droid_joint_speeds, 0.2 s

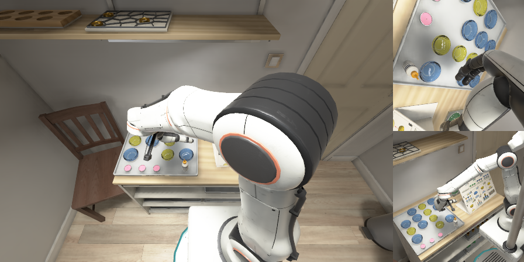R joints -48 10 119 -59 55 -11, 472 228 215, 23 -74 -63, 54 64 -55, 101, tips 21 5 177, 33 128 178, 9 128 178, -14 58 93, -30 55 84. Torso joints 586. Base. Head 0 50. Camera 17 158 828, 64 0 -77, 0 -100 0

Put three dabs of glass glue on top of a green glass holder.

[-0.14, -0.15, 0.21, 0.08, -0.18, -0.49, 0.26, 0.000, 0.000, 0.000, 0.000, 0.000, 0.000, 0.000, 0.000, 0.000, 0.000, 0.000, 0.000, 0.000, 0.000, 0.000, 0.000, 0.000, 0.000, 0.00, 0.00, 0.00]
